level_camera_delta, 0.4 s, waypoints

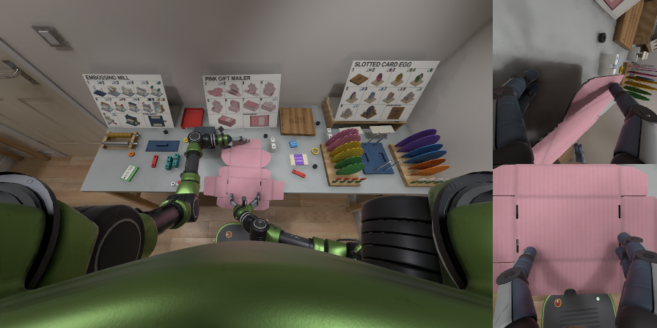R -7 832 217, 6 62 78, 100 -7 -2, 123, tips 0 -69 147, 12 70 147, -12 70 147. L -40 782 491, 69 69 20, 71 -71 0, 106, tips 0 62 145, 12 -61 146, -12 -61 146. Base. Head 0 64. Camera 846, 0 90 43, 100 0 0

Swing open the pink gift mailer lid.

R500501500500500499502t500498499i500500500m500499500 L503500500500500500499t500499500i500500500m500500500 B500500500 E500500
